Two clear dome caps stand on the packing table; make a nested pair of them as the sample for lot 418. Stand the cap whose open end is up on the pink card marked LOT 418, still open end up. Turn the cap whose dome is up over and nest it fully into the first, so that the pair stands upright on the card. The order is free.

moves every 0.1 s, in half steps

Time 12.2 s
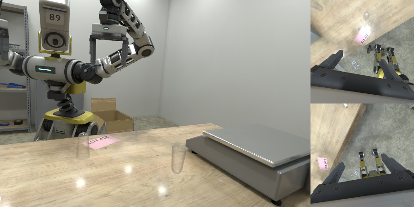C511 R356510419500600500403500524110e302486455 L456505426500600500403500524110e484481484

hold
L507506495497498501500e500500504
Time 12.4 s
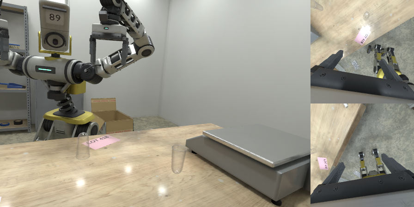C511 R356510419500600500403500524110e302486455 L456505425500600500403500524110e484481484

L518512486495492502493e499498511
L535526473490484502500e499496520
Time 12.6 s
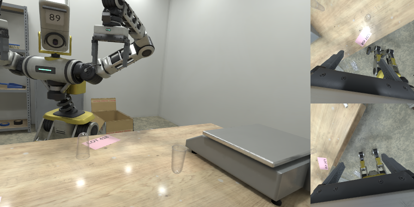C511 R356510419500600500403500524110e302487455 L459507423499600497402500520103e484481486

L551540458486478502493e499494526
L564550449482474500500e506504520
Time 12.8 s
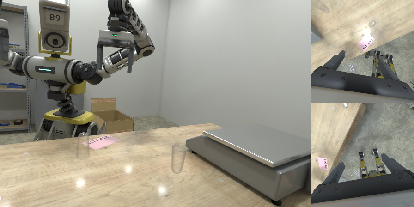C511 R356510419500600500403500524110e302487455 L465512418499600491401500511098e484480488

L571552445479472501494e514522509
L572554446479470501500e519532502
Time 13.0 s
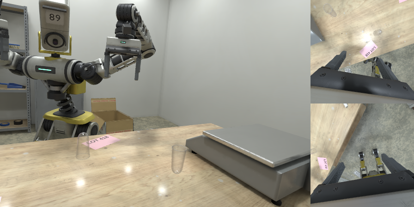C511 R356510419500600500403500525110e302486455 L473518412500599484400500501092e485483489

L572554446480470499495
L572554446479470497500
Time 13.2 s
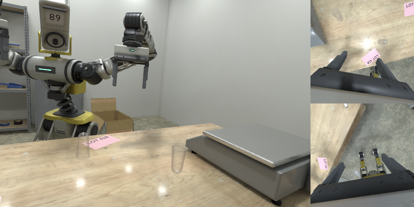C511 R356510419500600500403500524110e302486455 L481524407502597477401500489087e487486489

L572554446480470495495
L571554445480472495500
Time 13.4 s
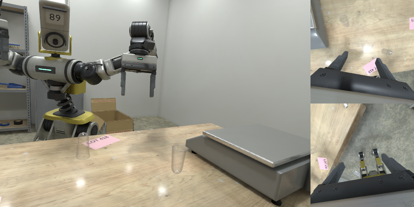C511 R356510419500600500403500525110e302486455 L489530401507595471402500478082e489489488

L571552445480472495495
L572552446481470493500
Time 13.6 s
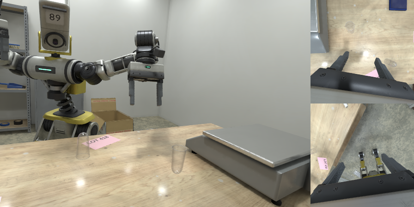C511 R356510419500600500403500525110e302486455 L496535395512593465405500468077e490493486

L572552446481470493495e505522476
L572552446482470491500e502520472
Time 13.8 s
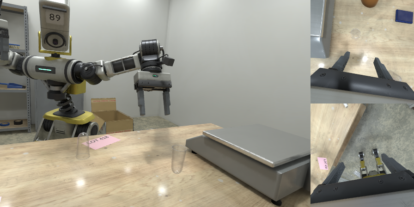C511 R356510419500600500403500525110e302486455 L504541389518590460409500458072e491495484

L572550448483472490500e503528466
L558542457485476490500
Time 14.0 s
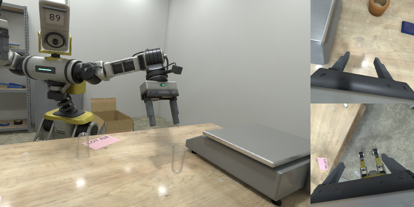C511 R356510419500600500403500525110e302486455 L512546384526587458414500449072e491498480

L540530468487482494500
L522516482493490497500
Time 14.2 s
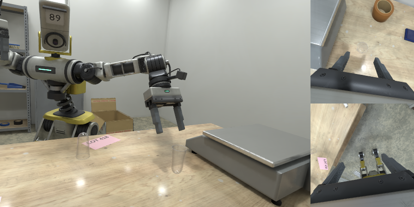C511 R356510419500600500403500524110e302486455 L515549381530585456417500444072e491501477

L508506493496496498503
hold
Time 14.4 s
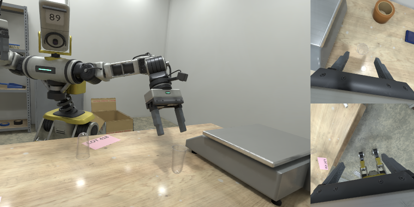C511 R356510419500600500403500524110e302486455 L516550381530584455418500443075e491502477

L500498500500500500495
L500500500
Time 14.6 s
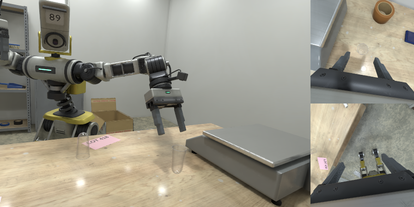C511 R356510419500600500403500524110e302486455 L516549381530584456418500443070e491502477

hold
hold
L500502500
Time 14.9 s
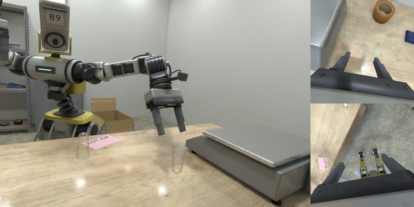C511 R356510419500600500403500524110e302486455 L516549381530584456418500443070e491502477

L503510493
L509522486500500500495
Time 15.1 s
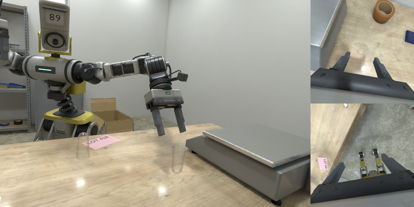C511 R356510420500600500403500524110e302486455 L516550380530584456418500443070e491503476

L516538476
L521548470500502500494e503588466
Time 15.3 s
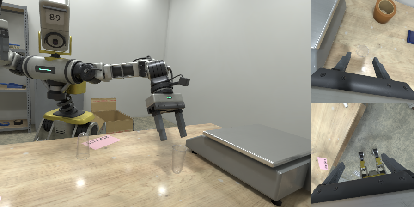C511 R356510420500600500403500524110e302486455 L518554378530584456417500444065e492508474

L523550475500500500500e498628468
L520544481
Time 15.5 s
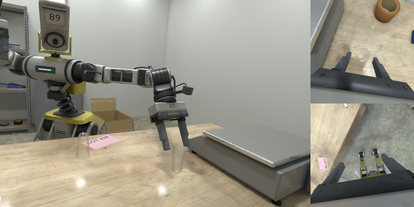C511 R356510419500600500403500525110e302486455 L521560375530585456417500444064e492521470

L507526481
L503514488
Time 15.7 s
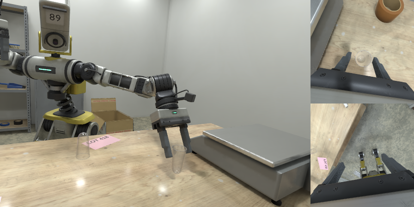C511 R356510419500600500403500524110e302486455 L522563373530585456417500444064e490529467

hold
L501502498
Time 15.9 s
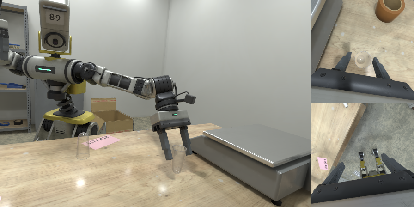C511 R356510419500600500403500525110e302486455 L522564372530584456417500444064e490530466

hold
L498500499500500500472
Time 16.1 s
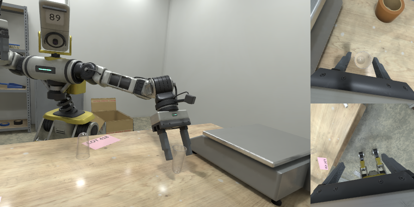C511 R356510419500600500403500525110e302486455 L522564372530584456417500444064e489530466

L500500500
hold
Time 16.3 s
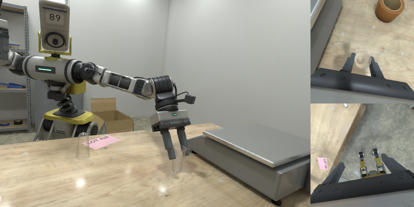C511 R356510419500600500403500525110e302486455 L522564372530584456417500444041e489530466

hold
hold
L500500500500500500495
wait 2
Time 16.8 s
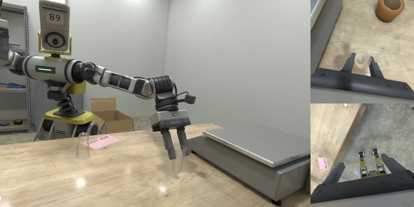C511 R356510419500600500403500524110e302486455 L522564372530584456417500444040e489530466

L496490505
L489478510500498500500
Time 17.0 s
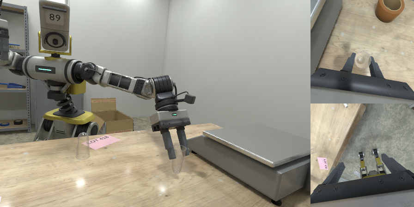C511 R356510419500600500403500524110e302486455 L522563373530584456417500444040e490529467

L476472517498494499500e515428529
L464476525500492500500e513382537
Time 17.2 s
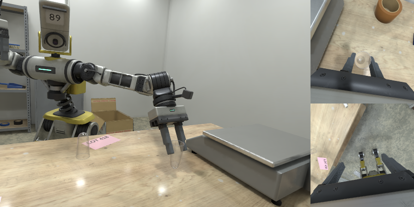C511 R356510419500600500403500525110e302487455 L520560375532584456419500442040e491522470

L452480530502490501500e501384529
L442482543501482503500
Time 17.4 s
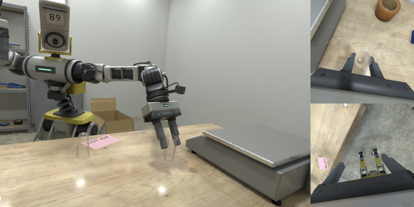C511 R356510419500600500403500525110e302486455 L514558378534584457421501439040e492509473

L422488556501476503500
L414492563500470500500
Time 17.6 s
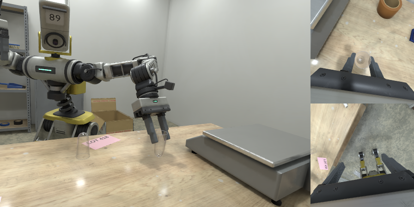C511 R356510419500600500403500524110e302487455 L506557383537584460427500432040e491501477

L411496566500468500500
L410498563502466501500
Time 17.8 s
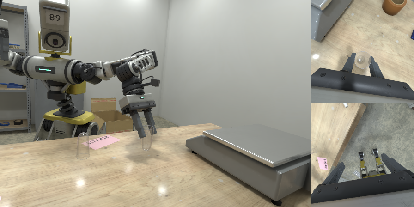C511 R356510419500600500403500524110e302487455 L496556391542584465436500424040e490496479

L410498563502464501500e494488490
L412500564502464501500e494494484
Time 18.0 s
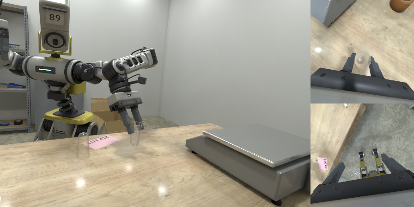C511 R356510419500600500403500524110e302486455 L486556398546584471446500416040e489494478

L412500562500466500500e494502475
L418504560500470500500e494508471
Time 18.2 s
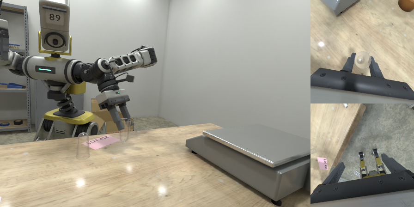C511 R356510419500600500403500525110e302486455 L477556405549584477458500409040e489494476

L425508555502474501500e493506468
L432512549502480501500
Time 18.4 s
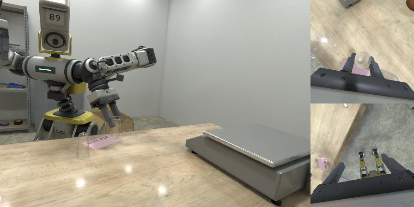C511 R356510419500600500403500525110e302486455 L469557411551584483467501406040e488494472

L439514544500486500500
L454514531500490500500
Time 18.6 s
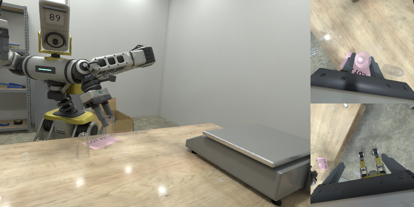C511 R356510419500600500403500525110e302486455 L462559416552584486472501404040e486493469

L468510520499494502500
L484506510
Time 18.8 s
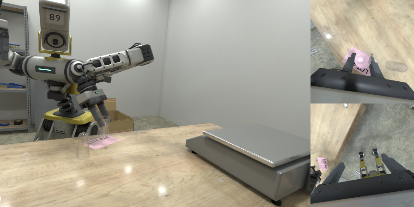C511 R356510419500600500403500525110e302486455 L458560418553584487474501403040e485492467

hold
hold
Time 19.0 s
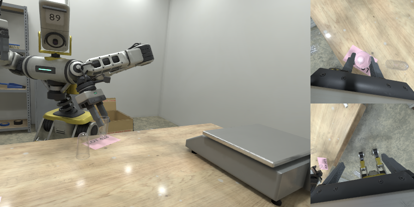C511 R356510419500600500403500524110e302486455 L458560419552584487474501403040e485492467

hold
hold
L498502499
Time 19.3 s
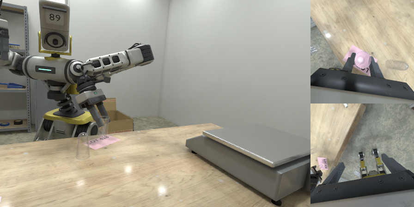C511 R356510419500600500403500524110e302486455 L458560419552584487474501403040e485492467

L498506499
L501512498
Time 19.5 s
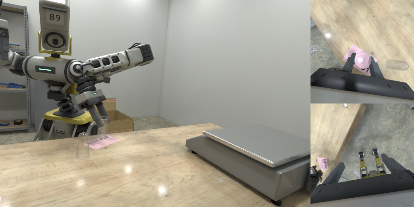C511 R356510419500600500403500524110e302486455 L457561419552584487474501403040e484492466

L500516500
L500514500
